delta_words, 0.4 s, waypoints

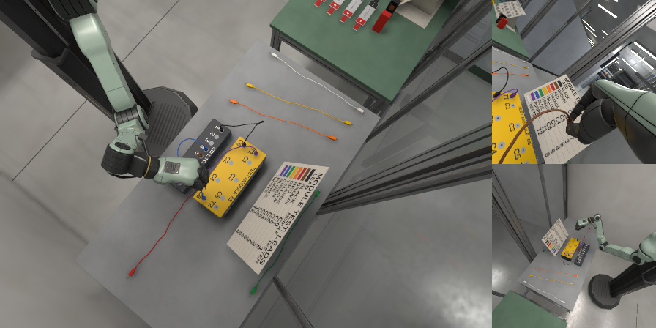R -137 932 156, 35 91 -23, 94 -35 3, 0, tips 18 43 148, 22 68 150, 8 54 76, -14 52 67. Base. Camera 1289, 0 98 22, 100 0 0

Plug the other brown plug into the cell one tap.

R right 40 up 65 away 61 tipaway 13 ccw 2 tipright 2t506534485i506465482m500500500r500500500 B500500500
